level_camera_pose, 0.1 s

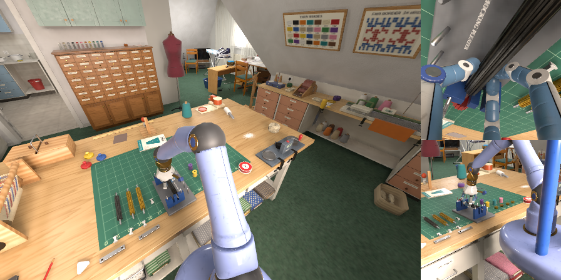R -234 687 536, -12 98 17, -82 0 -58, 14, tips 0 -23 146, 8 7 143, -8 8 142. Camera 749, 0 60 80, 100 0 0
R441672384488598517418500442014t500500500i500500500m500500500

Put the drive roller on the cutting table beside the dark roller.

R442670384488598517418500442000t500522489i500484495m499486497
